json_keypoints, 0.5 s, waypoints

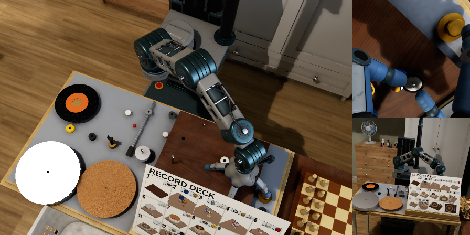R 473 423 821, 0 2 -100, 100 -3 0, 26, tips 0 -22 128, 112 0 147, 0 23 128, -113 0 147. Base. Camera 907 370 2053, -41 -18 -89, -42 91 1
{"arm": {"points": [472.3, 420.7, 941.0, 449.8, 423.9, 820.9, 495.6, 422.6, 821.0], "thumb": [0.0, -22.1, 127.6], "index": [111.7, 0.0, 147.4], "middle": [0.0, 22.7, 127.9], "ring": [-112.7, 0.0, 147.4]}, "base": [0.0, 0.0, 0.000]}

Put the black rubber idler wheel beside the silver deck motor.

{"arm": {"points": [472.9, 420.0, 939.8, 441.5, 423.7, 819.8, 505.1, 421.4, 819.9], "thumb": [0.0, -31.2, 128.6], "index": [121.1, 0.0, 140.5], "middle": [0.0, 31.4, 127.6], "ring": [-121.9, 0.0, 140.2]}}
